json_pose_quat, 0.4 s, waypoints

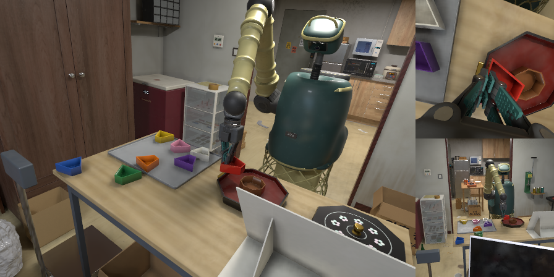R 645 -90 109, 0 0 -100, -8 100 0, 2. Camera 1378 352 565, -73 -55 -40, -63 77 9
{"arm": {"position": [0.645, -0.090, 0.109], "rotation": [0.001, -0.042, 0.999, 0.002], "gripper": 0.002}}

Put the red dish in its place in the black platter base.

{"arm": {"position": [0.645, -0.090, 0.097], "rotation": [-0.001, -0.028, 1.000, 0.001], "gripper": 0.000}}
